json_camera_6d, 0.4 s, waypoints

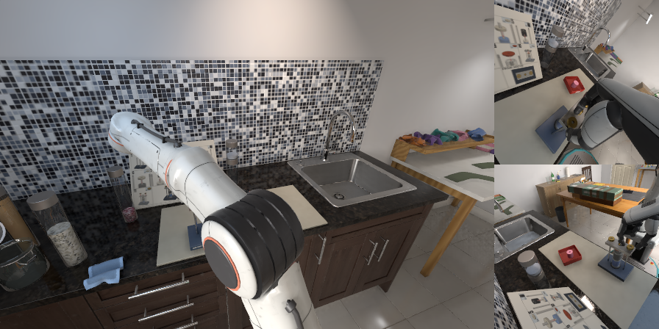R -189 105 701, 0 88 47, 80 -28 54, 22, tips 21 37 177, 22 97 179, 9 63 102, -14 57 92, -31 56 82. Camera 618, 0 -89 -46
{"arm": {"position": [-0.189, 0.105, 0.701], "rotation": [-0.604, -0.374, 0.704, 0.797, -0.278, 0.536], "gripper": 0.022, "thumb": [0.021, 0.037, 0.177], "index": [0.022, 0.097, 0.179], "middle": [0.009, 0.063, 0.102], "ring": [-0.014, 0.057, 0.092], "little": [-0.031, 0.056, 0.082]}}

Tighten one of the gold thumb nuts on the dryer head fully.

{"arm": {"position": [-0.190, 0.090, 0.692], "rotation": [-0.604, -0.373, 0.704, 0.797, -0.278, 0.536], "gripper": 0.021, "thumb": [0.021, 0.037, 0.177], "index": [0.021, 0.096, 0.178], "middle": [0.009, 0.063, 0.104], "ring": [-0.014, 0.058, 0.093], "little": [-0.030, 0.056, 0.084]}}
